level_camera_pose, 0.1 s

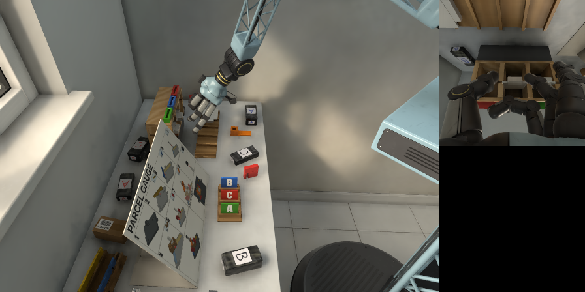R -105 680 965, -62 79 3, -8 -2 -100, 52, tips 0 -39 176, 30 91 178, 0 37 179, -30 -25 119. Base. Camera 840, 0 67 74, 100 0 0
R474670491438579503492498400052t500500500i500500500m500500500r500500500 B500500500

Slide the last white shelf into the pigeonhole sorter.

R474670492439579504491498400052
